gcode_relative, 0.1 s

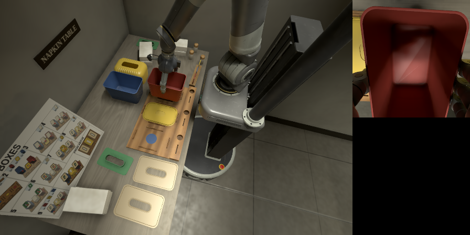R 367 -34 153, 0 1 -100, 1 -100 -1, 118, tips 0 -72 176, 30 70 178, 0 69 178, -30 69 178. Base. Camera 204 553 836, 7 -48 -88, -96 -26 7

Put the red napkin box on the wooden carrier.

G91 G1 X-0.2 Y-6.7 Z-3.8 A0.0 B0.0 C0.0 S103.1
